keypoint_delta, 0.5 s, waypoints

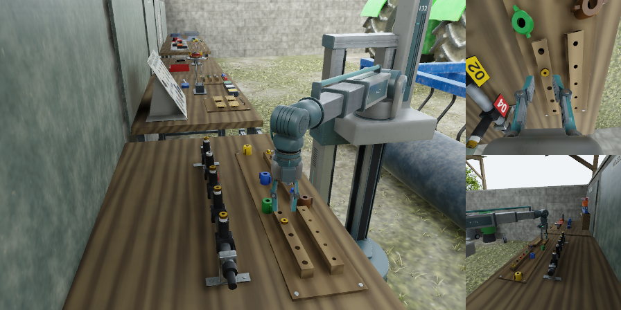R 129 475 727, 0 100 0, 100 0 -2, 34. Camera 568, 0 41 91, 100 1 0

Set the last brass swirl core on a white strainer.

R503539498501501499501500500
